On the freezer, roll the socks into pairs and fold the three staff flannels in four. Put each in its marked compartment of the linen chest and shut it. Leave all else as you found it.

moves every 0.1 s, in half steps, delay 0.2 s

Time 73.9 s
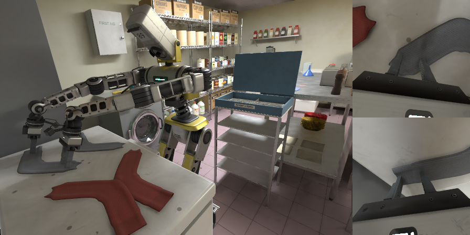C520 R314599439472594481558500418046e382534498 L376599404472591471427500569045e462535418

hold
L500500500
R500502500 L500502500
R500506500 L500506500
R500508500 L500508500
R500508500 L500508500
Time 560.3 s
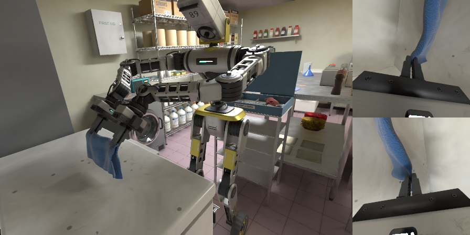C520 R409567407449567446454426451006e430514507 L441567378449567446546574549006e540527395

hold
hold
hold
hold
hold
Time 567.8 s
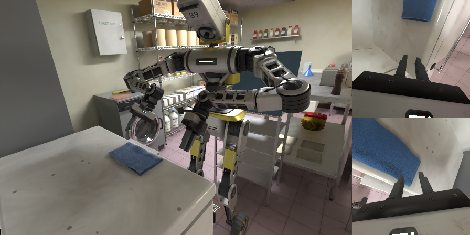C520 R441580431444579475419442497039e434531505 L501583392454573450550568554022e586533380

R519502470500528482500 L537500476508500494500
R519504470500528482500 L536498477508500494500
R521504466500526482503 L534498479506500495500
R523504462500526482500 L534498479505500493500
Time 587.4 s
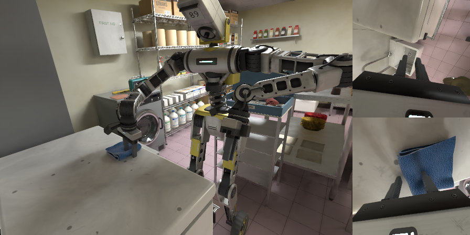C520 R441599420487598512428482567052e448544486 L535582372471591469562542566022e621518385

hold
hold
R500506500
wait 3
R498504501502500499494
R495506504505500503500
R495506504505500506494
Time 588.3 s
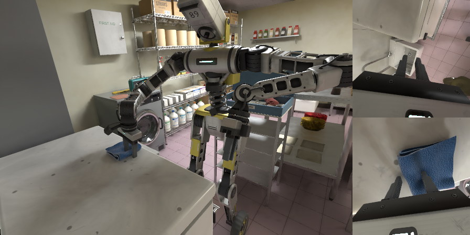C520 R441600420487598512428482567052e448544486 L535582372471591469562542566022e621518385

R494506505506500508494
R494504505505498506494
R492506506505500506500
R494506505507500505494
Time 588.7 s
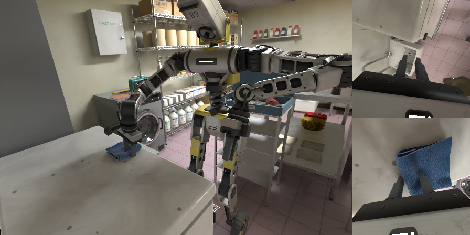C520 R440600421483597516429476566041e449544484 L535582372471591469562542566022e621518385

R492504506507500505500
R492504506505500506494
R492504506504500505500
R495504507503500503494
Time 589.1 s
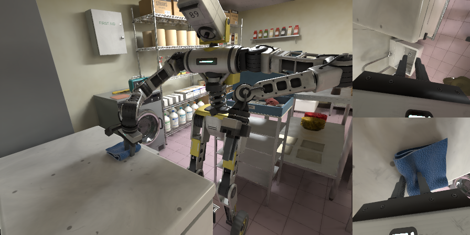C520 R439600422479596520430471565031e450543483 L535582372471591469562542566022e621518385

R494504508
R495506507500502500494
R495506504
R497506503502500499494
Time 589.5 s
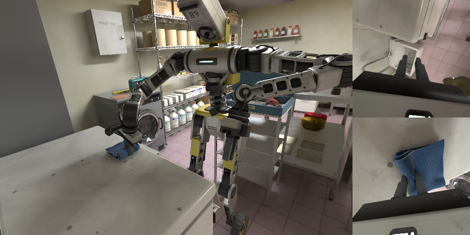C520 R438599423476594522431467564022e450543483 L535582372471591469562542566022e621518385

hold
R500508503499500498494
hold
R500506500500500500495
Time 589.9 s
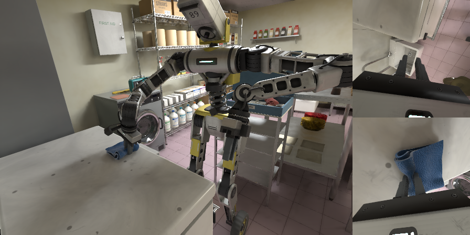C520 R437599423476594523431467564016e450543483 L535582372471591469562542566022e621518385

R500506500502500499504
hold
hold
hold
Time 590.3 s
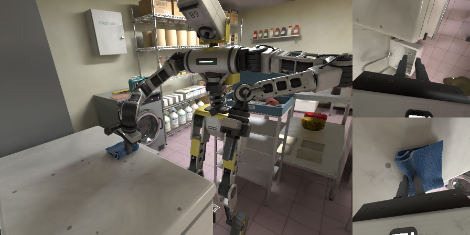C520 R437599423476594523431467564015e450543483 L535582372471591469562542566022e621518385

hold
R500500500
R501496502
R500488503
R498478504499502498504
R497462505
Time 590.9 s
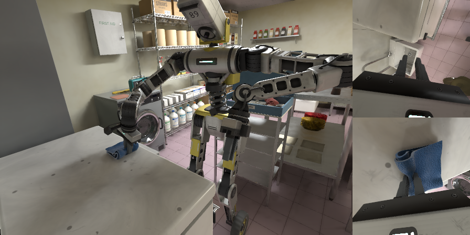C520 R437598423476594522431467564014e449542483 L535582372471591469562542566022e621518385

R494450508
R489444509498500501504e479474510
R488442513e472462513
R483440517e468448512
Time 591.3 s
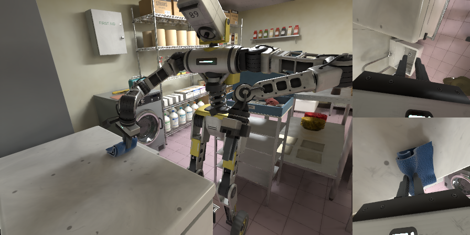C520 R436591425477595522431468565013e447540485 L535582372471591469562542566022e621518385

R483442517e469444513
R484440519e472442516
R487440522e475440516
R491444526e475442524
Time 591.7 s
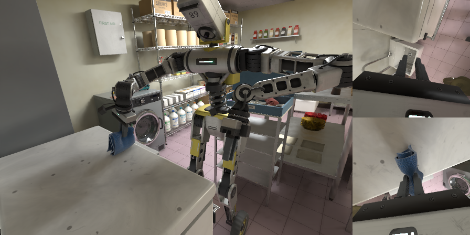C520 R433578428476595521431468565013e440530488 L535582372471591469562542566022e621518385

R493452532502502499500e478446527
R497468539502510499500e481458530
R502482546500520500500e483468530
R507490552500526500500e485472534
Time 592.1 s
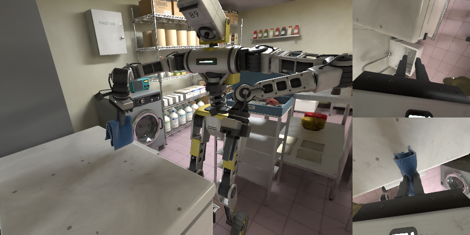C520 R431566434476595522431468565013e435518493 L535582372471591469562542566022e621518385

R514490556500528500500e484468540
R516492562502528499500e485464547 Le500504500
R516492565502526499500e488460550
R519494565500526500500e489468554
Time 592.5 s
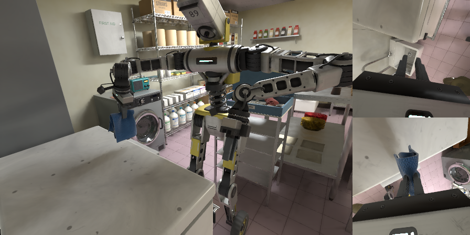C520 R433563444480595525443468576013e431511502 L535582372471591469562542566022e621518385

R522498566500528500504e490488556
R523500567502528499500e493500553
R522500568502526499500e494504561
R520498567500526500500e497500561
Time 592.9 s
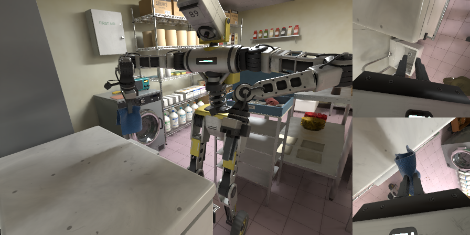C520 R437562459485595529459468586012e429505513 L535582372471591469562543566022e621518385

R519498565500528500500
R516500565502528499500
R514500562502528499500
R515500561500528500500
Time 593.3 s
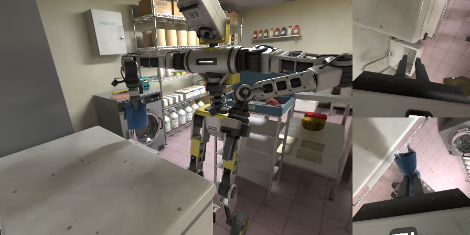C520 R441562473492595531477468592012e428505526 L535582372471591469562542566022e621518385

R517500559500526500500
R517502559500526500500
R517502559502526499500
R516502555502526499500
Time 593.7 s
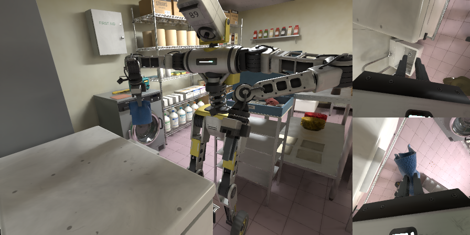C520 R445562487498595532496468595012e430507540 L535582372471591469562542566022e621518385

R514502551500524500500
R511502541500518500500
R509502532500514500500
R507502520502510499500
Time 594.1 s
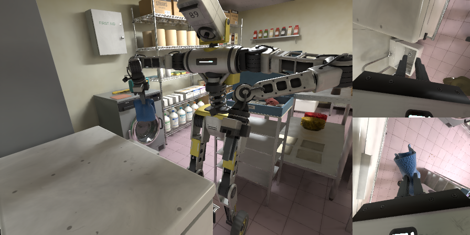C520 R448562499505595531514468594011e434508553 L535582372471591469562542566022e621518385

R502502512500506500500
R500500506501504502500
hold
hold
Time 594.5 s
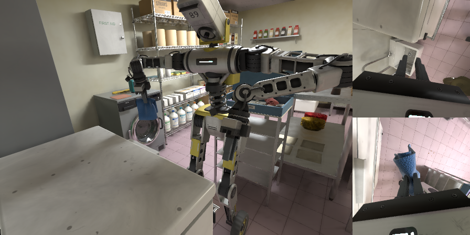C520 R450563504507595531521468592011e437509558 L535582372471591469562542566022e621518385

hold
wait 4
E493499
E472495
E439490
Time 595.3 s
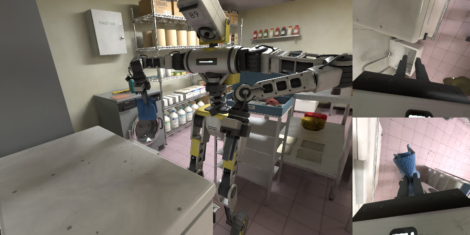C520 R450563504507595532522468592011e437509558 L535582372471591469562542566022e621518385

E407484
E385481
E381480
E394482
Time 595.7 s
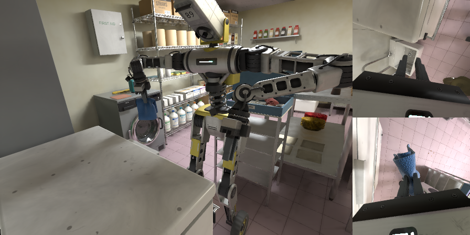C520 R450563504507595532522468592011e437509558 L535582372471591469562542566022e621518385

E425487
hold
hold
hold
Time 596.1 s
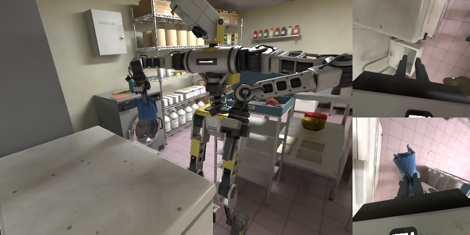C520 R450563504507595532522468592011e437509558 L535582372471591469562542566022e621518385

hold
hold
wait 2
B500500498
B499500494
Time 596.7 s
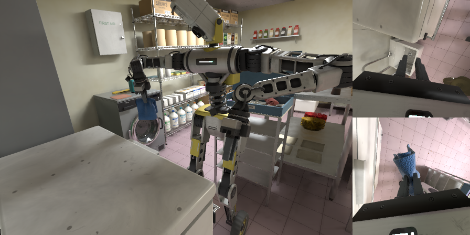C520 R450563504507595532522468592011e437509558 L535582372471591469562542566022e621518385

B497500488
B496500481
B494500473
L498500500 B493500467
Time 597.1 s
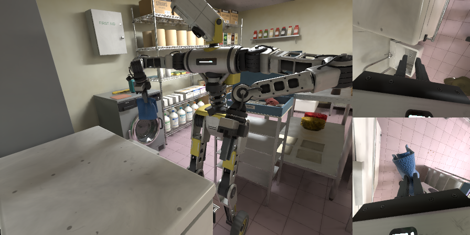C520 R450563507508595532524468592011e438509561 L532582373471591470563542565022e620518384

B492500461
R502500502 B491501455
B490501449
L500500502 B488501444
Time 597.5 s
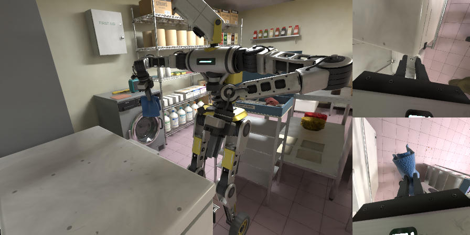C520 R454563520511595530533468588011e447509573 L521582378467591473570542558022e610518380

B487500439
B487500434
B486501430
B485501427
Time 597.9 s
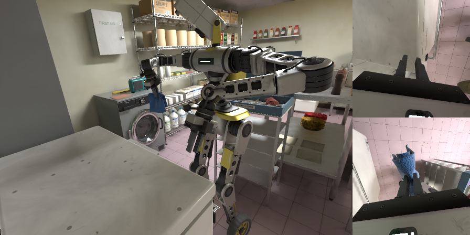C520 R464563541516595528548468581011e465509594 L505582390463591479579542545022e593519376

L500498500 B484501424
R501500502 L500498500500502500500 B484501421
L498500501 B483502418
B483502417
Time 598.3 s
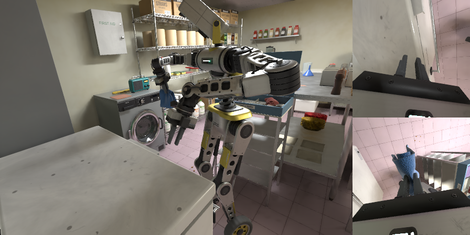C520 R481563564522595524565468568011e493509615 L487582408460591488587542526022e571519374

R500500500500502500500 B482501416
R500500500 B483501415
B483501415
B483502416
